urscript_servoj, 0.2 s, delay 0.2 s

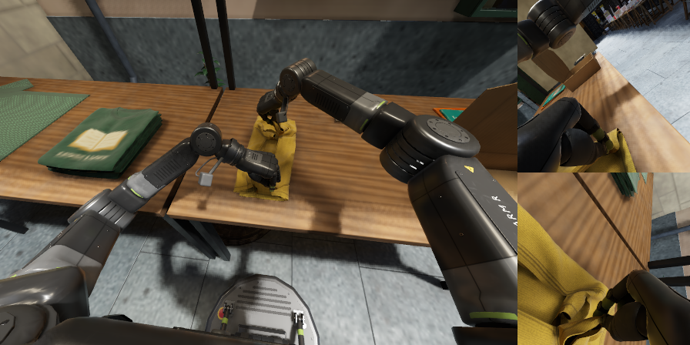R joints 94 7 -82 56 79 -57 -34, 675 26 897, 35 -22 -91, 28 95 -12, 0, tips 7 49 121, 21 47 124, 6 45 63, -10 43 56, -22 42 51. L joints 54 34 -48 111 92 -67 -35, 402 10 868, -2 -31 -95, 5 95 -31, 0, tips 8 -45 124, 17 -46 124, 6 -46 64, -10 -43 56, -22 -42 50. Torso joints 215. Base. Camera 132 10 1293, 60 8 -79, 11 -99 -1
servoj([1.6380, 0.1299, -1.4397, 0.9743, 1.3778, -1.0032, -0.5944]) # right
rq_move(255) # right
set_thumb([0.007, 0.049, 0.121]) # right
set_index([0.021, 0.047, 0.124]) # right
set_middle([0.006, 0.045, 0.063]) # right
set_ring([-0.010, 0.043, 0.056]) # right
set_little([-0.022, 0.042, 0.051]) # right
servoj([0.9439, 0.6009, -0.8335, 1.9447, 1.6000, -1.1725, -0.6081]) # left
rq_move(255) # left
set_thumb([0.008, -0.045, 0.124]) # left
set_index([0.017, -0.046, 0.124]) # left
set_middle([0.006, -0.046, 0.064]) # left
set_ring([-0.010, -0.043, 0.056]) # left
set_little([-0.022, -0.042, 0.050]) # left
set_torso([0.215])
set_base([0.000, 0.000, 0.0000])

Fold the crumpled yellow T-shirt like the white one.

servoj([1.5899, 0.0705, -1.4608, 0.9154, 1.3342, -0.9538, -0.6089]) # right
set_thumb([0.016, 0.060, 0.117]) # right
set_index([0.020, 0.037, 0.119]) # right
set_middle([0.006, 0.046, 0.063]) # right
set_little([-0.021, 0.041, 0.051]) # right
servoj([0.8864, 0.6253, -0.8198, 1.9307, 1.6228, -1.1446, -0.6813]) # left
set_thumb([0.017, -0.063, 0.117]) # left
set_index([0.021, -0.032, 0.117]) # left
set_middle([0.007, -0.045, 0.063]) # left
set_little([-0.021, -0.042, 0.050]) # left
